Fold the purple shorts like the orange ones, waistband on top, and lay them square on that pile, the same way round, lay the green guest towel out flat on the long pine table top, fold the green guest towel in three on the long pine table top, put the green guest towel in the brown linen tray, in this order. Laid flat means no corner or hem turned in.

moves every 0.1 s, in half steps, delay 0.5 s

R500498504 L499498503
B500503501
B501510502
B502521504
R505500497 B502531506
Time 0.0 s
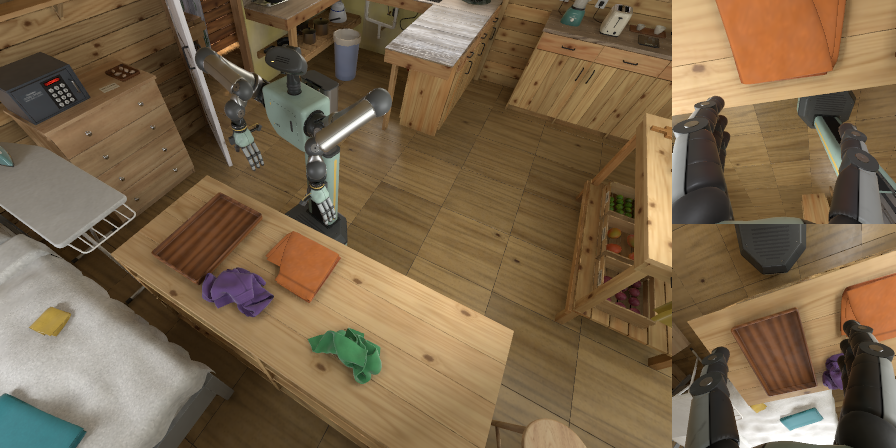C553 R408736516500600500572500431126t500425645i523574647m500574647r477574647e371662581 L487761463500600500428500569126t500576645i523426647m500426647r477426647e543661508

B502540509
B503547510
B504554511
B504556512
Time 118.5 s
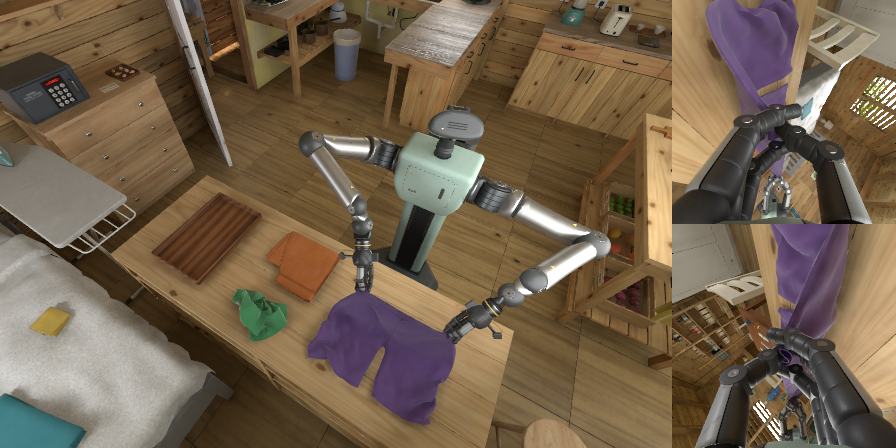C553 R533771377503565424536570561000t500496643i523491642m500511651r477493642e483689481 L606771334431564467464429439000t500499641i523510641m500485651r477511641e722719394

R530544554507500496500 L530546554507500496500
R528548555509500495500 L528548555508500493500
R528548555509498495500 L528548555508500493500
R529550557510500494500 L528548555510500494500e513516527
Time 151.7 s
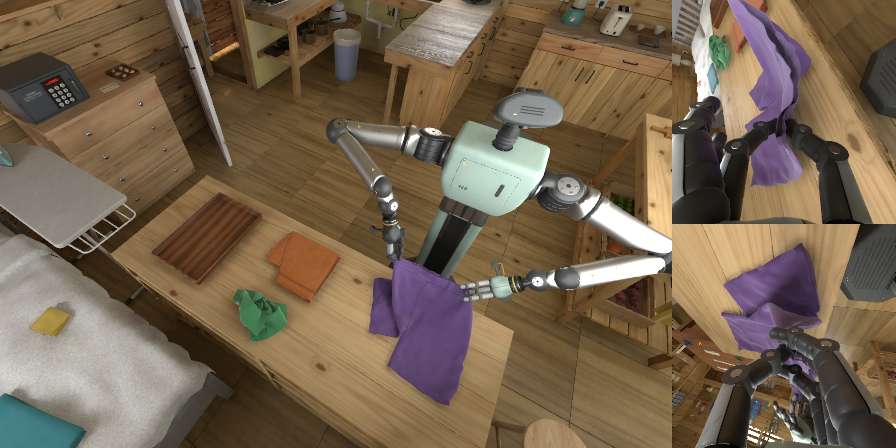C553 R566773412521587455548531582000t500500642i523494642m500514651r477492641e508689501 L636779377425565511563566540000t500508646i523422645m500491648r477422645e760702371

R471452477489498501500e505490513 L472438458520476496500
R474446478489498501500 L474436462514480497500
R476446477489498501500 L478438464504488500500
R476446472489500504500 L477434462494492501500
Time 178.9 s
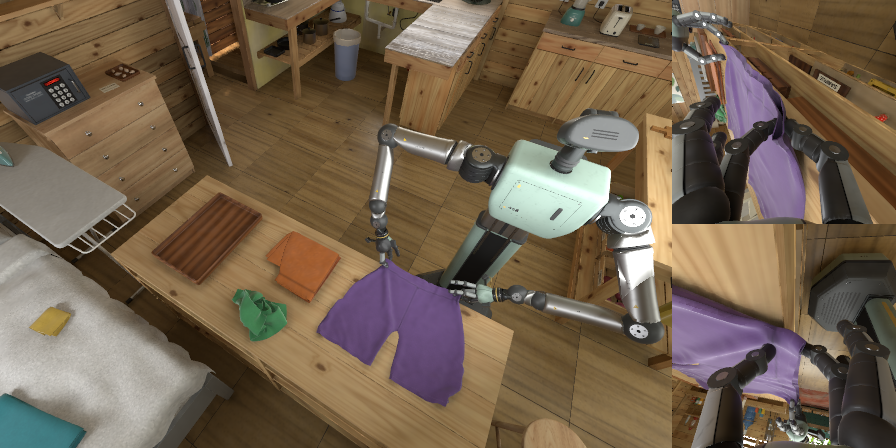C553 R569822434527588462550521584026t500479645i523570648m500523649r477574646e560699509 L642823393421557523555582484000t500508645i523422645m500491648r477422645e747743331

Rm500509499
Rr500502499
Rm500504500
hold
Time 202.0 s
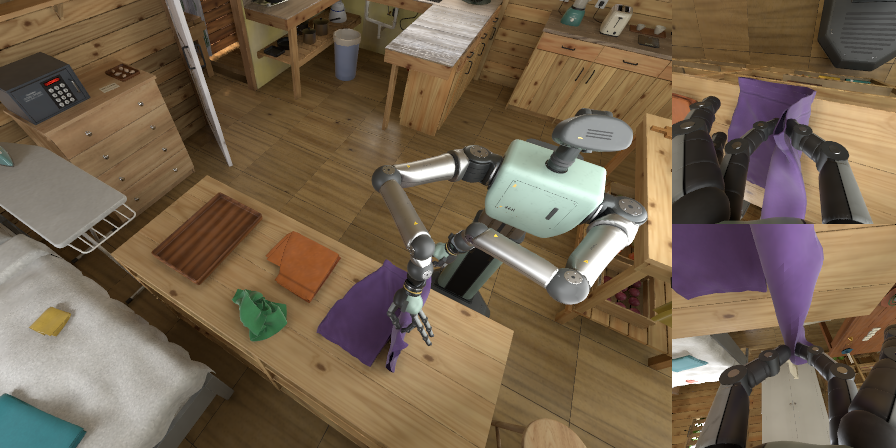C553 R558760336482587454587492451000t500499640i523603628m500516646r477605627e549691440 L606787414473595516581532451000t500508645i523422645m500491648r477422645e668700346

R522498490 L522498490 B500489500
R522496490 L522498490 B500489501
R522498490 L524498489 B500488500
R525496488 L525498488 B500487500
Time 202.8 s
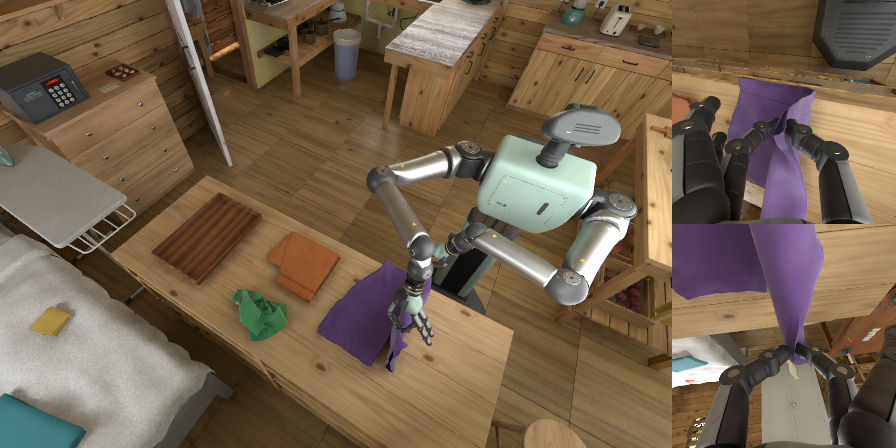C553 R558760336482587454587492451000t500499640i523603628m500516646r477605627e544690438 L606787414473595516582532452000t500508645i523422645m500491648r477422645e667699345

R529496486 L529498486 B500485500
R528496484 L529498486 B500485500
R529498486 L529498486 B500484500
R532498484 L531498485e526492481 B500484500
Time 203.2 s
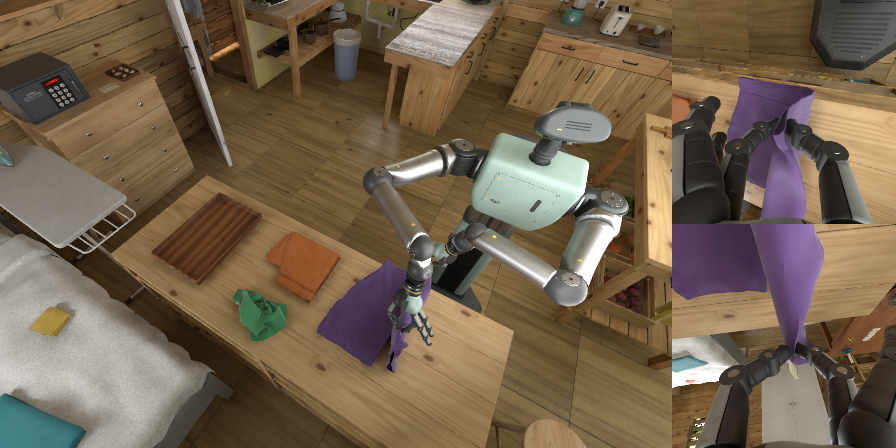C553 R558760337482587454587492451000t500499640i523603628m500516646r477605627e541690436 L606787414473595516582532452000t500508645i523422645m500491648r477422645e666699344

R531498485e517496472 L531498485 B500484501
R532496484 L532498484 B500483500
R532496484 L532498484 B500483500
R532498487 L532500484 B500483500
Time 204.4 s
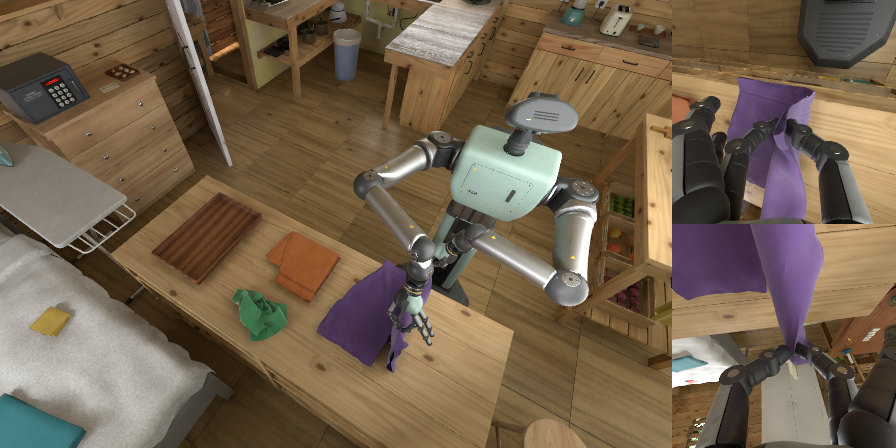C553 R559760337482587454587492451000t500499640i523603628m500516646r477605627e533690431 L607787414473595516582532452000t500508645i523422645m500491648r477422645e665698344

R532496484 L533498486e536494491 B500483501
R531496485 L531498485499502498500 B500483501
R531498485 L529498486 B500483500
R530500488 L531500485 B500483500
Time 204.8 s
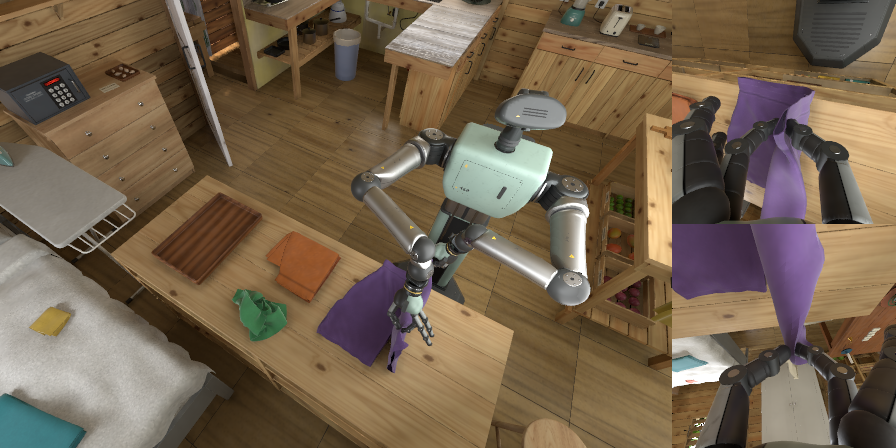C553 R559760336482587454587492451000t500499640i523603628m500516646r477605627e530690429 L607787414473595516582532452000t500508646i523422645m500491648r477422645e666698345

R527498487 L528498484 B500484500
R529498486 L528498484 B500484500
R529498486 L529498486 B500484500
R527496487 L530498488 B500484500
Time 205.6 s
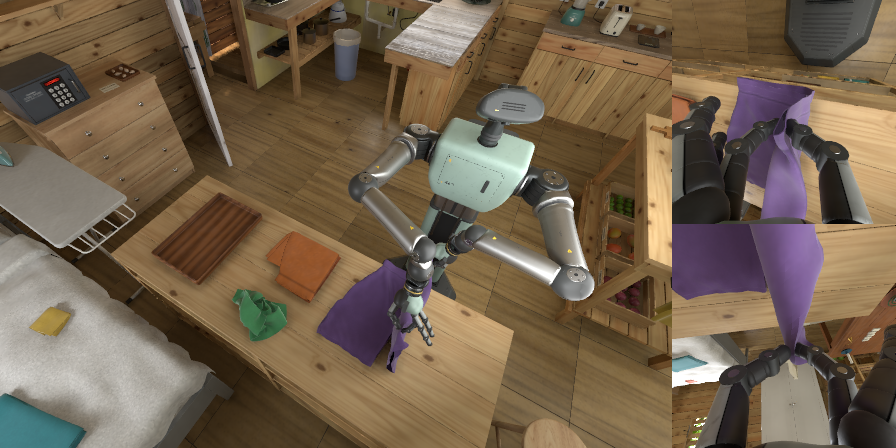C553 R559760336482587454587492451000t500499640i523603628m500516646r477605627e528688427 L607787414473595516581531451000t500508646i523422645m500491648r477422645e670697348

R525498491 L524498489 B500486500
R520498491 L520498491 B500487500
R520498491 L520498491e534494499 B500488500
R518498492 L518500492 B500489500
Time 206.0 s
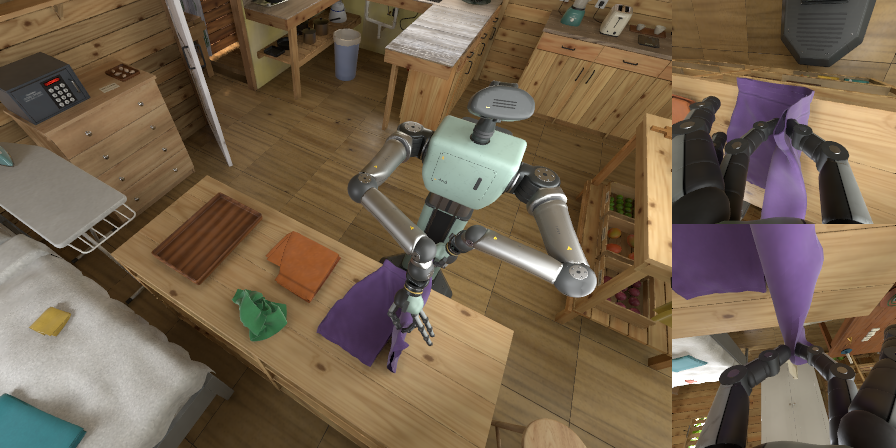C553 R559760336482587454587492451000t500499640i523603628m500516646r477605627e527688427 L607787414473595516581531451000t500508646i523422645m500491648r477422645e673697350

R518496492 L518500492 B500490500
R517496493 L518498492 B500490500
R518498495 L517498493 B500490500
R514498497 L514498497 B500491500
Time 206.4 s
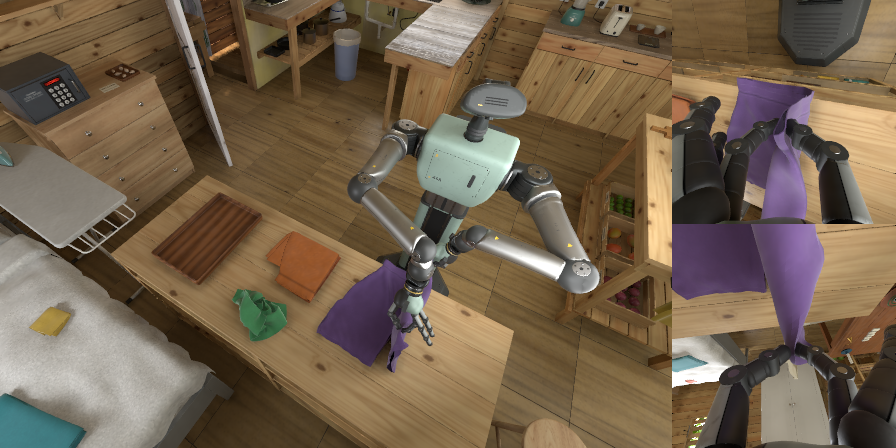C553 R559760336482587454587492451000t500499640i523603628m500516646r477605627e527689427 L607787414473595516581531451000t500508646i523422645m500491648r477422645e676697353

R511498496 L512498498 B500492500
R511498496 L513498495 B500493500
R511498496 L510500494 B500493501
R512498498 L510500497 B500494500
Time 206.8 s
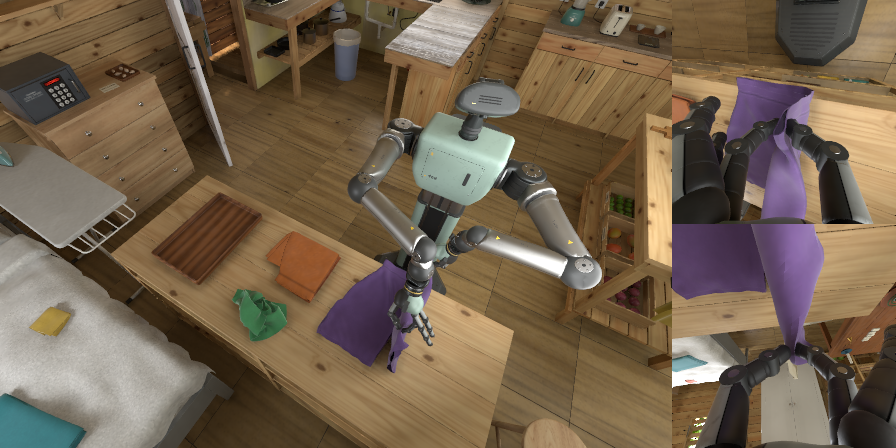C553 R559760336482587454587492451000t500499640i523603628m500516646r477605627e527689427 L607787413473595516581531451000t500508646i523422645m500491648r477422645e679696356

R509498500 L508498498 B500495500
R504496500 L506498499 B500496500
R504496500 L506498499 B500496500
R504498500 L504498500 B500497500
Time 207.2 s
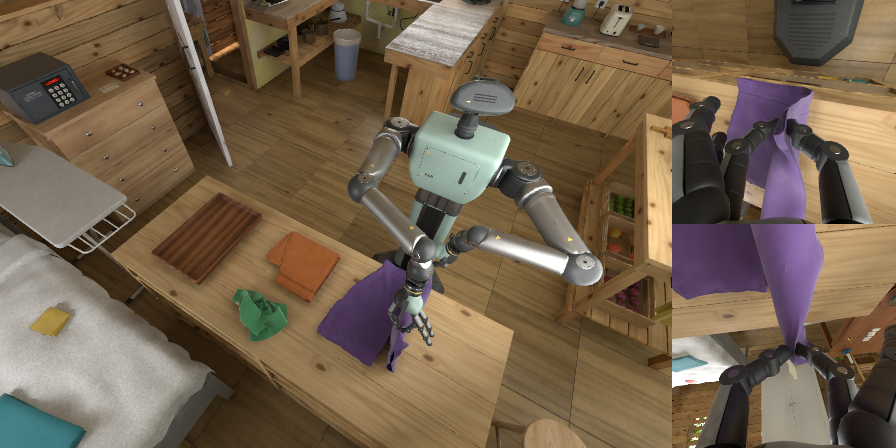C553 R559760336482587454587492451000t500499640i523603628m500516646r477605627e527689427 L607787414473595516581531451000t500508646i523422645m500491648r477422645e681696359

L503498501 B500498500
R502498503
hold
hold
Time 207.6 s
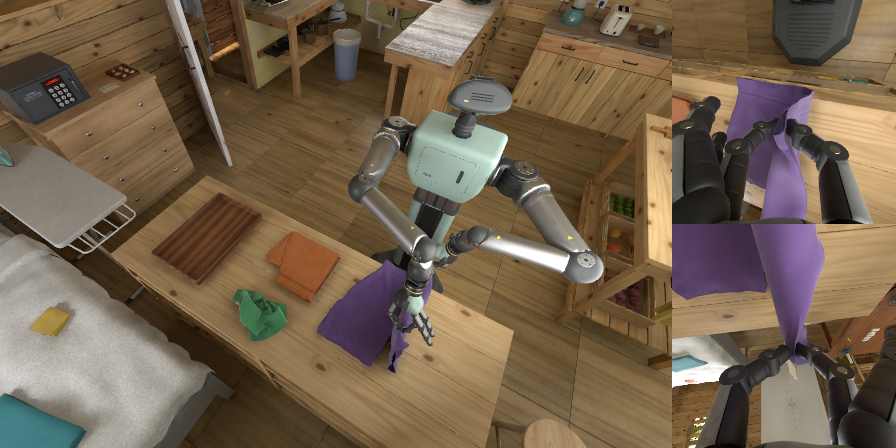C553 R559760336482587454587492451000t500499640i523603628m500516646r477605627e527689427 L607787414473595516581531451000t500508646i523422645m500491648r477422645e682696361

hold
hold
R499498503500502500500
hold
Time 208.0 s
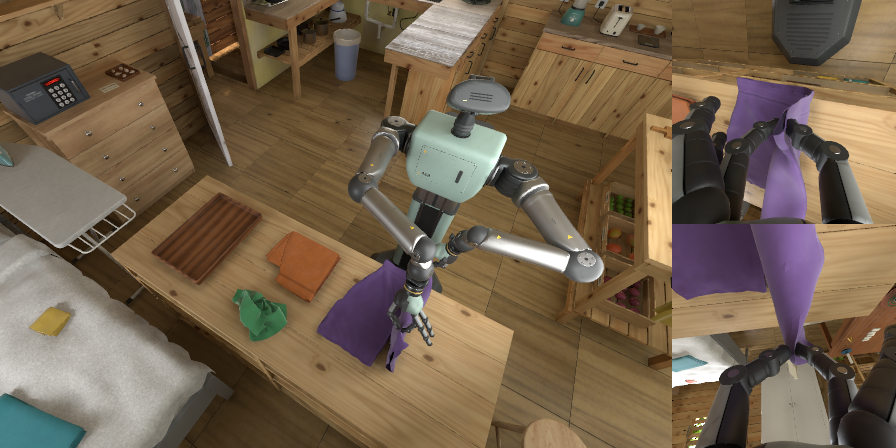C553 R559760336482587454587492451000t500499640i523603628m500516646r477605627e527689427 L607787414473595516581531451000t500508646i523422645m500491648r477422645e683696361

hold
hold
hold
hold
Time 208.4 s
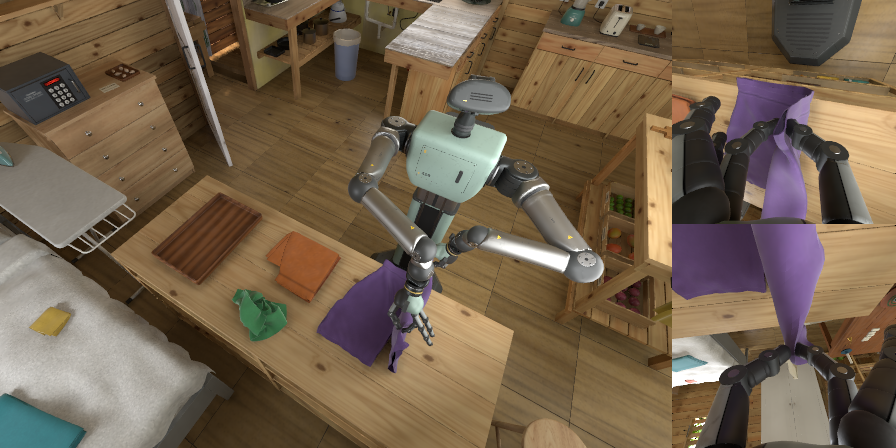C553 R559760336482587454587492451000t500499640i523603628m500516646r477605627e527689427 L607787414473595516581531451000t500508646i523422645m500491648r477422645e683696361

hold
hold
hold
hold
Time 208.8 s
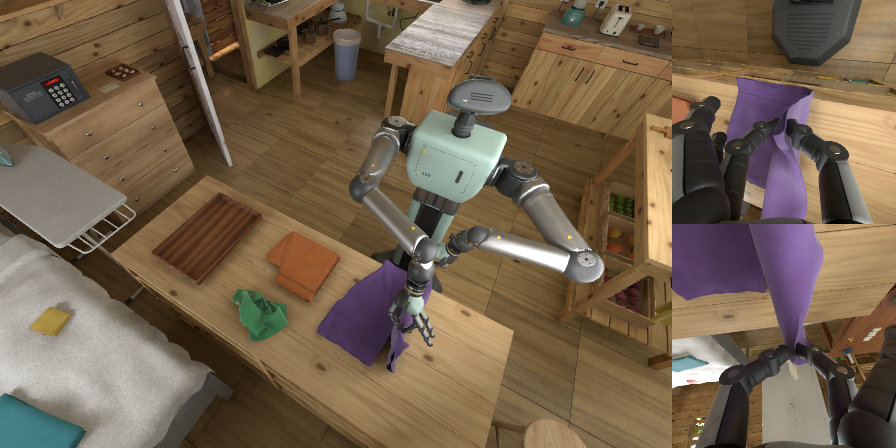C553 R559760336482587454586492450000t500499640i523603628m500516646r477605627e528689427 L607787414473595516581531451000t500508646i523422645m500491648r477422645e683696361

hold
hold
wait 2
R498498505 L497498504
R487500510499500498500 L492500507499500498500
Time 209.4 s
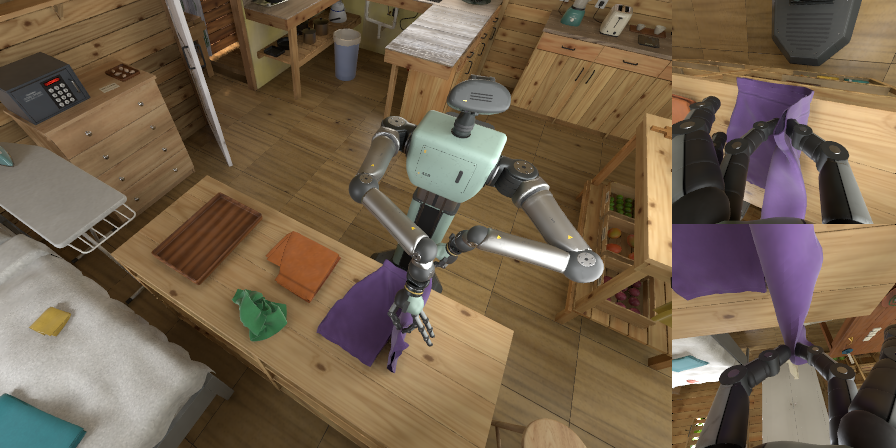C553 R559760336482587454586492450000t500499640i523603628m500516646r477605627e528689427 L607787414473595516581531451000t500508646i523422645m500491648r477422645e683696361

R475502516500498496500 L485502510498500497500
R459508525499498494500 L473502517497500495500
R449514531500498491500 L465502524496500493500
R443518534500498491500 L465504524495500491500
R445520533500498491500 L467506523493500492500
R449520531500498491500 L469508522494500494500
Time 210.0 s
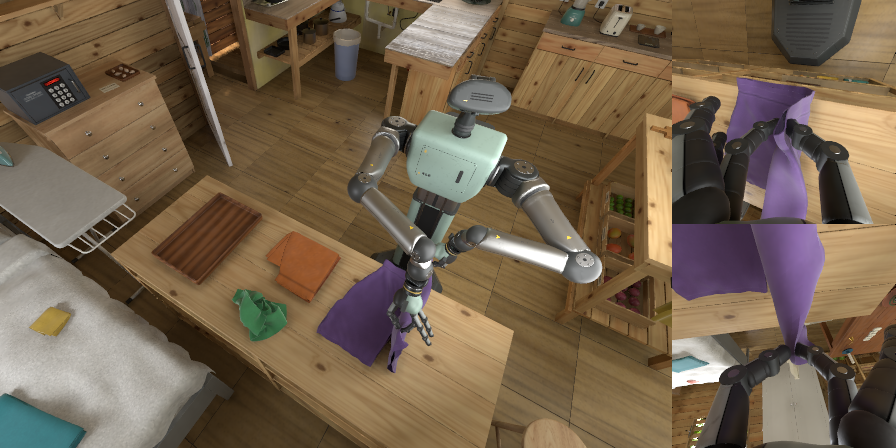C553 R558760337482587454586491450000t500499640i523603628m500516646r477605627e527689428 L606787414474595516582530451000t500508646i523422645m500491648r477422645e681696361

R450520530500496491500 L470508524496500493500
R451522532500496491500 L470510521495500491500
R449524531500498491500 L470512521495500491500
R447528532500498491500e458516544 L470514521495500491500e431500515
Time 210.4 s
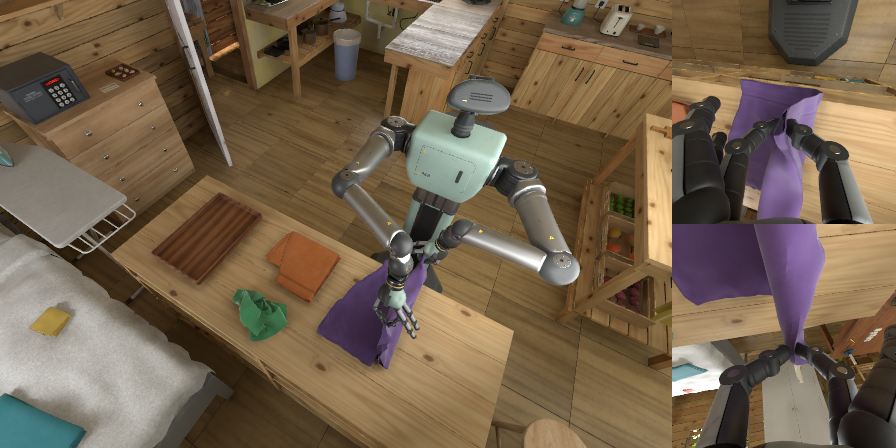C553 R547764343488588453586486452000t500499640i523603628m500516646r477605627e514692434 L599789418479597513583524450000t500508646i523422645m500491648r477422645e665696359

R450528530501498490500 L473514517496500493500
R453532531500498488500 L473516517494500494500
R456534529500496488500 L476518518493500492500
R455536527499496489500 L476518518495500491500
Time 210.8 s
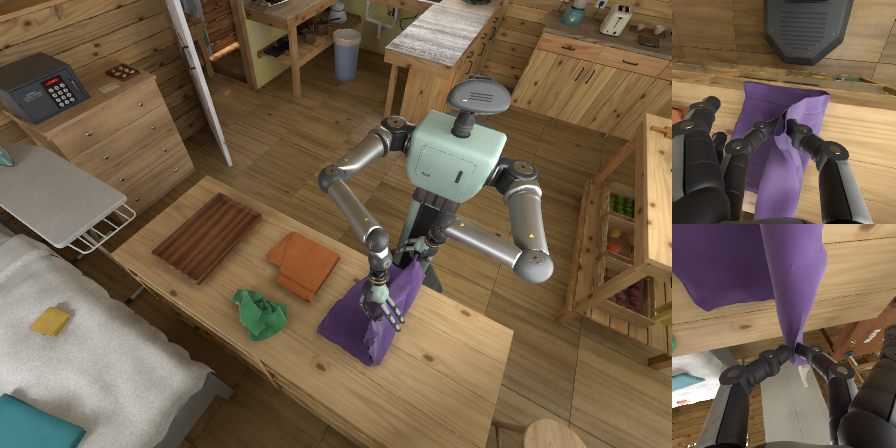C553 R536769349495588453586480454000t500499640i523603628m500516646r477605627e502697444 L593791422485598509584518449000t500508646i523422645m500492648r477422645e647697361

R456538524499498489500 L477520517496500493500
R458540528500498488500 L479524516496500493500
R460538527501498490500 L480524513496500493500e451498527
R462542526501498490500 L480524513496500493500e448484529
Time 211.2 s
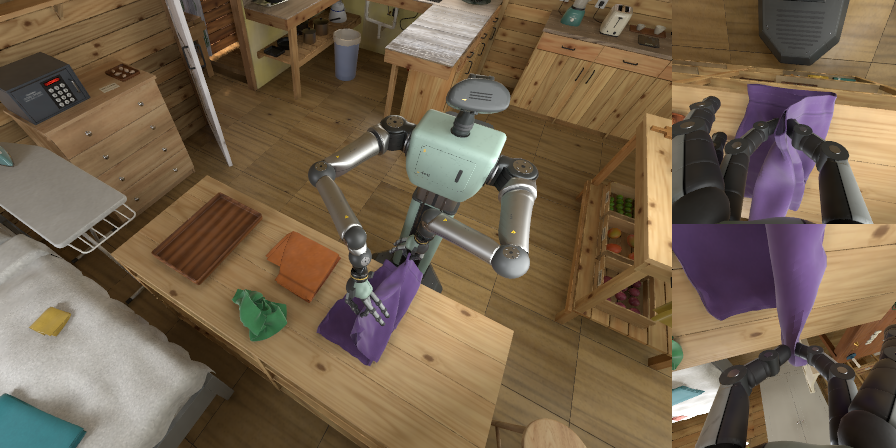C553 R525776356503588453585474455000t500499640i523603628m500516646r477605627e493701454 L586795426490599506585511449000t500508646i523422645m500492648r477422645e633698365

R467546523500496488500e492520523 L480526513494500494500
R469548522500496488500 L480526513494500494500
R467550518499498489500 L483528514496500493500
R473556517500498491500 L486530512496500493500
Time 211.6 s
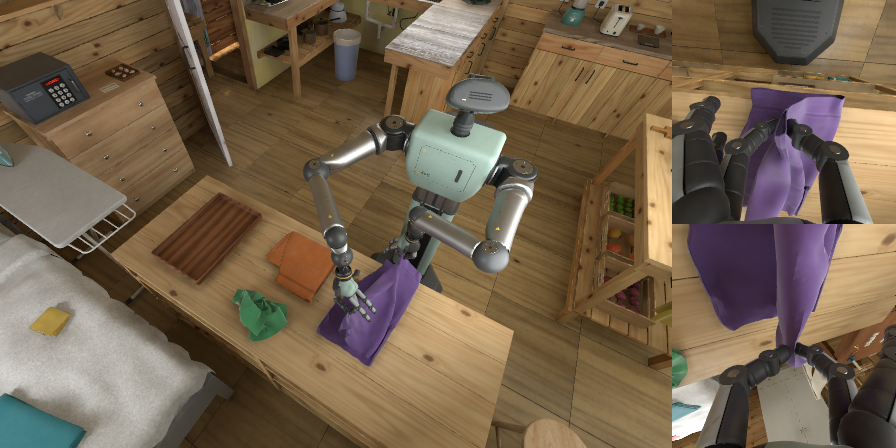C553 R516785361511588453584467457000t500499640i523603628m500516646r477605627e488706464 L581800429496600503586504449000t500508646i523422645m500492648r477422645e622701370

R476554515501498493500 L487530510
R480556513501498493500 L489532509498500497500
R482558512499498494500 L489534509
R483558511499498494500 L490534510497500499500
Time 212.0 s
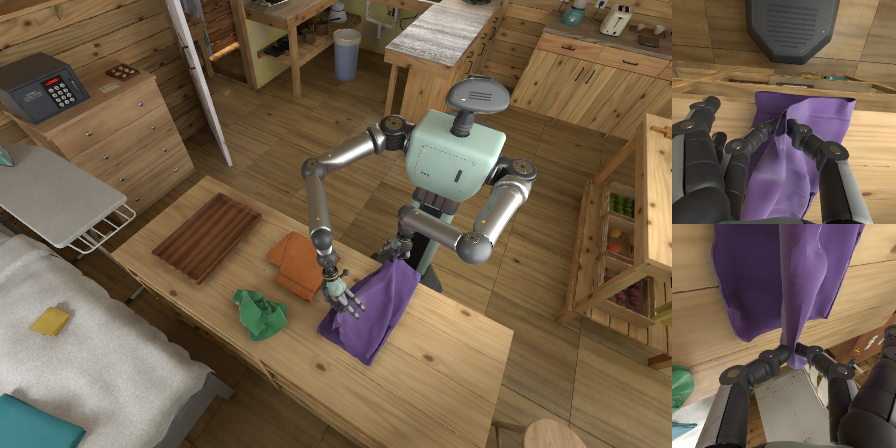C553 R508795366519587454582460459000t500499640i523603628m500516646r477605627e485711470 L576806432502600499586498449000t500508646i523422645m500492648r477422645e611700377

R485556510499500494500 L491532509496502497500
R490546508499500494500 L494526506e492526514
R494532506500500496500 L497520502499500498500
R499514503 L501510502
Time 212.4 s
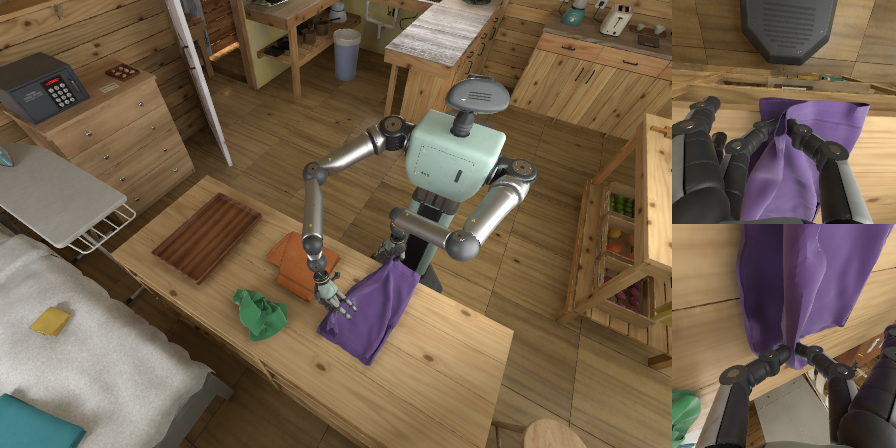C553 R502808369526585455580455460000t500499640i523603628m500516646r477605627e486717472 L573813434506600497586494449000t500508646i523422645m500492648r477422645e605705383

R504502503 L503502501
R504498503
hold
hold
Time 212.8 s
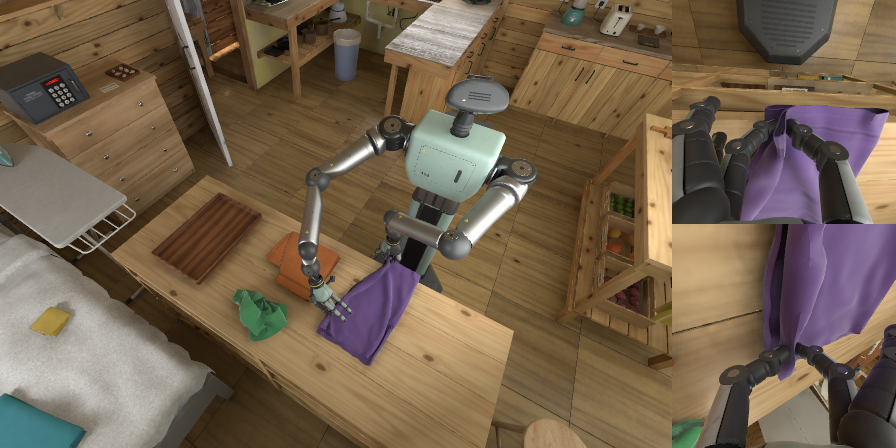C553 R499820371530584454578451461000t500499640i523603628m500516646r477605627e489723471 L571820435507600495585491448000t500508646i523422645m500492648r477422645e602711387

hold
R503498501500498500500
R499498498499498494500 L501498502
R495496496497498490500 L499498503499500498500
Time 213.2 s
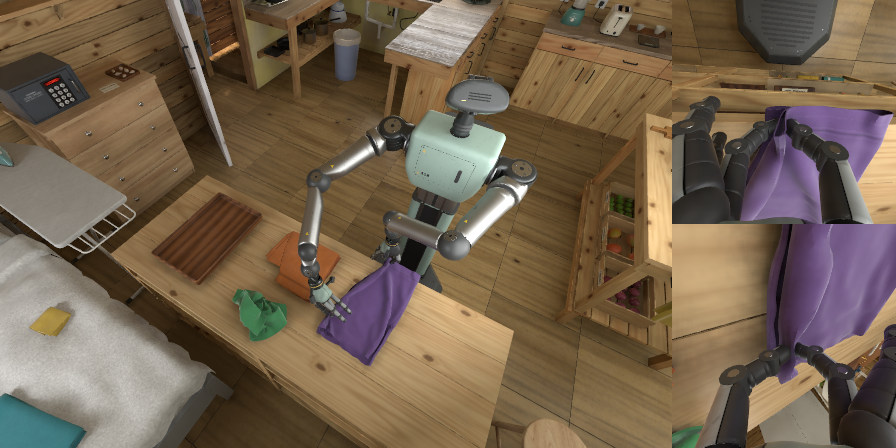C553 R499821371530584454577451461000t500499640i523603628m500516646r477605627e489725470 L571821435508600495585491448000t500508646i523422645m500492648r477422645e602712388

R494498494496498489500 L499498503498500497500
R494498494494498490500 L499498503
R494498494494498490500 L499498503499500498500
R493496495496498489500 L501498502498500497500
L501498502
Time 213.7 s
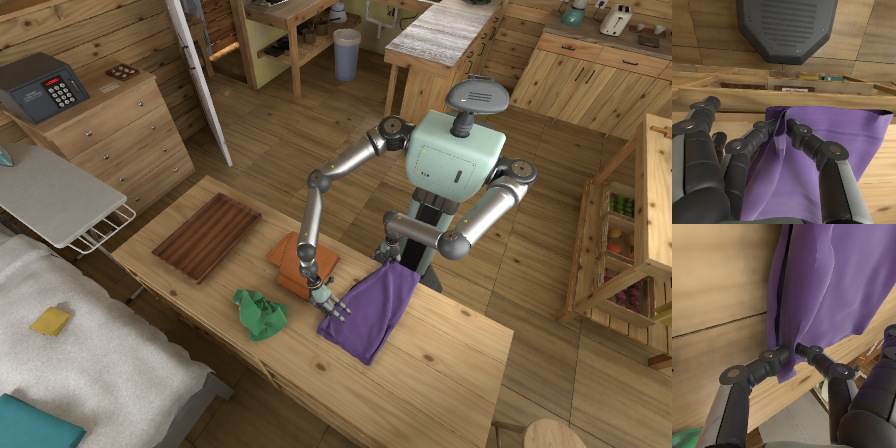C553 R498821370533582454576448461000t500499640i523603628m500516646r477605627e490725470 L571821435508600495585491449000t500508646i523422645m500492648r477422645e602712388

hold
hold
hold
Rt500484504m500508500
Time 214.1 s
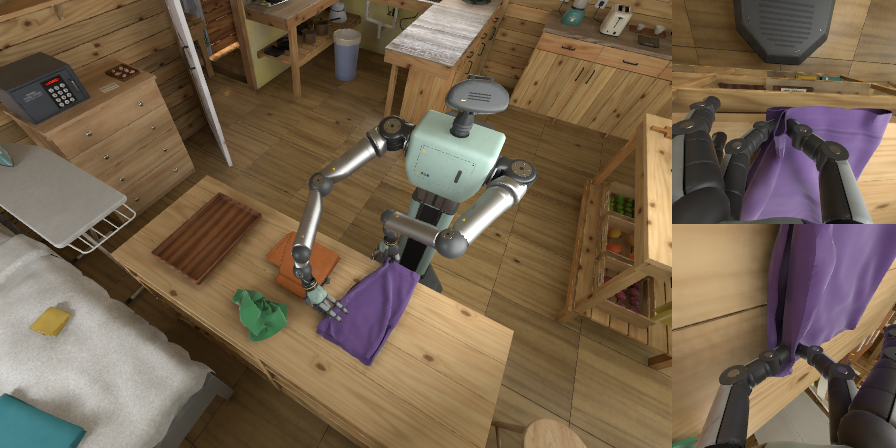C553 R497821369541578452572440465000t500499640i523603628m500516646r477605627e492726467 L570821436510599494585489449000t500508646i523422645m500492648r477422645e600712389

hold
Rt500484504m500509501
Rt500488503m500510501
Rm500510501
Rm500510500
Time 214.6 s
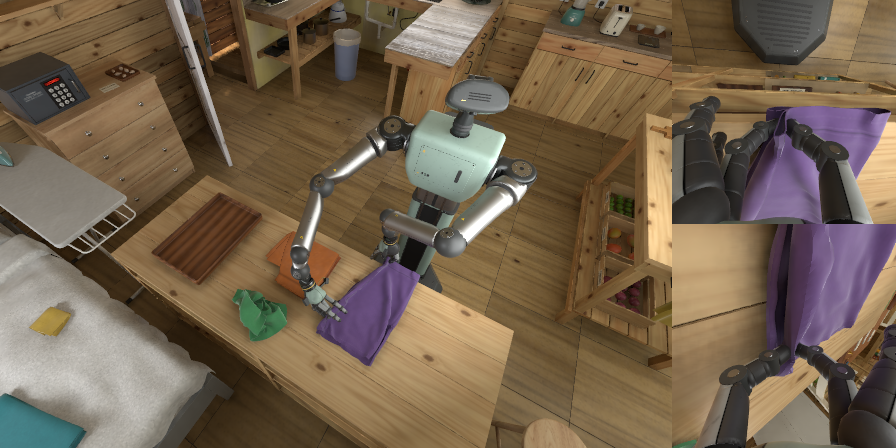C553 R496821369542577452571439465000t500499640i523603628m500516646r477605627e493727466 L570821436511599494585488449000t500508646i523422645m500492648r477422645e599712390

hold
hold
hold
Lt500477487m500536477
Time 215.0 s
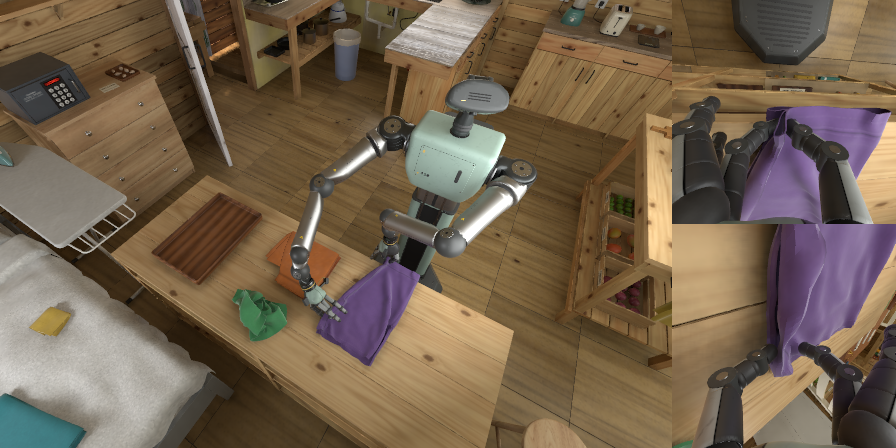C553 R496821369542577452571439465026t500482644i523603628m500526646r477605627e493727466 L570821436511599494585488449000t500508646i523422645m500492648r477422645e599713390

Lt500486491i500493497m500526485r500493497
Lt500503497i500486493m500504495r500486492
Lt500515499i500482489m500487498r500479487
Lt500516500m500484499
Lt500517501i500487491m500482501r500489492
Lt500508501i500491493m500491501r500493494
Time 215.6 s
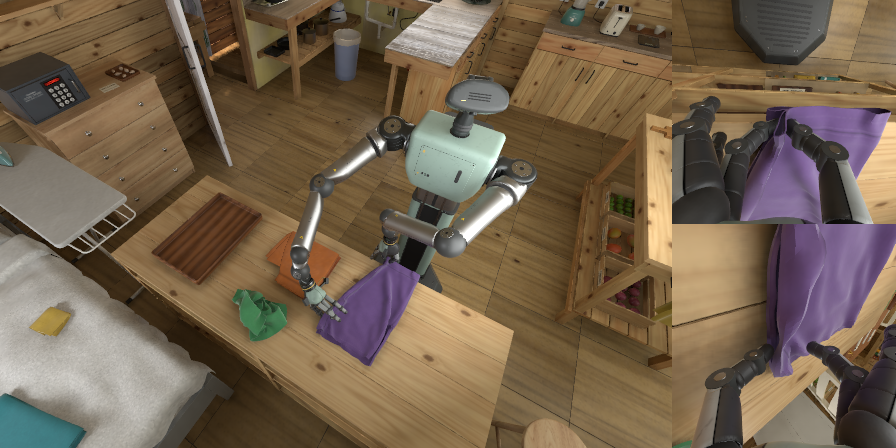C553 R496821369542577452571439465037t500479645i523603628m500534646r477605627e493727466 L570821436511599494585488449000t500508646i523422645m500492648r477422645e599712390

Lt500503500i500494496m500498500
Lt500499500i500497498m500501500
Lr500499499
Lt500499500
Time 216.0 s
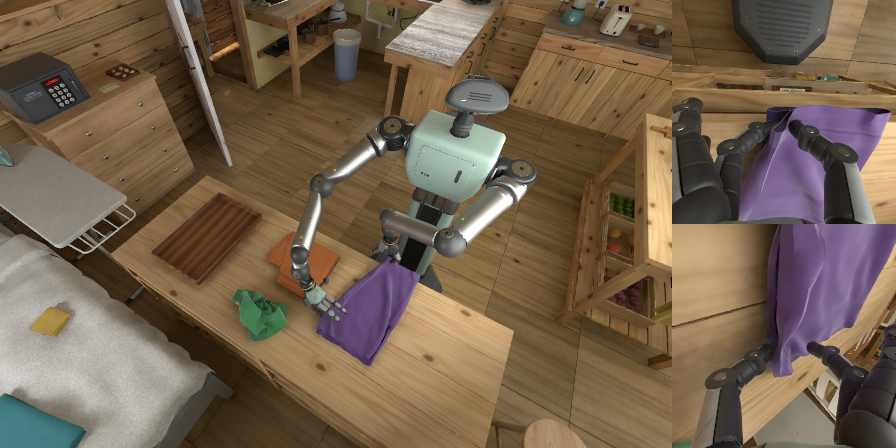C553 R496821369542577452571439465037t500479645i523603628m500534646r477605627e493727466 L570821436511599494585487449015t500518644i523407636m500485646r477404635e599712390

hold
hold
hold
R504498500503500505500 L503500501501500502500
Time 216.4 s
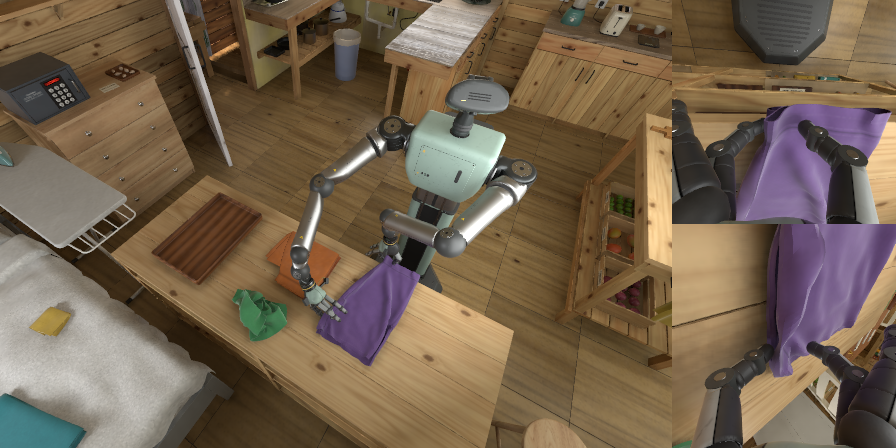C553 R496821369542577452571439465037t500479645i523603628m500534646r477605627e493727466 L570821436511599494585487449032t500526645i523397629m500476646r477398629e599713390

R504498500508500510500
R504498503513502516500 L501502502502500503500
R502500503516502521500 L499502503
R504500503518502524500 L497500504500500504500
R503500501520502523500e517474461 L494500506500500504500
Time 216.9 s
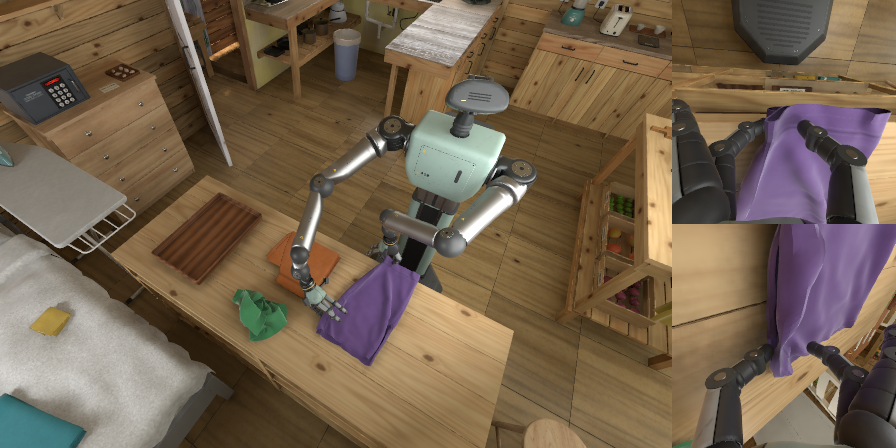C553 R496821369542577452571439465037t500479645i523603628m500534646r477605627e493727466 L570821436511599494585487449030t500525645i523399630m500477646r477398629e599712390

R502500503520502523500 L492500507502500503500
R497496504517502523500 L492498507502500503500
R490498508512502518500 L489498509503500505500
R485496510508500514500 L483498511505500509500
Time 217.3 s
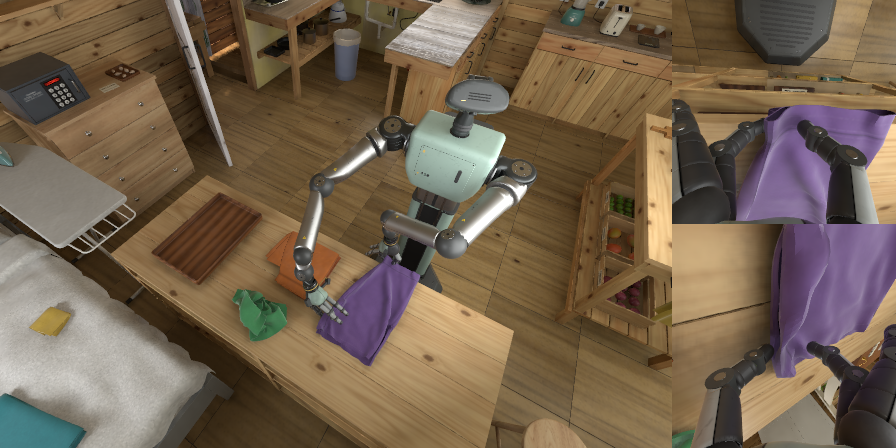C553 R496822369533585458577450460037t500479645i523603628m500534646r477605627e493724464 L569821436509599495585490449030t500525645i523399630m500477646r477398629e600713389

R479496516505500509500 L483498511505500509500
R477496517504500507500 L485496510504500507500
R481498515503500505500 L490496508
R490498510 L494498506502500503500
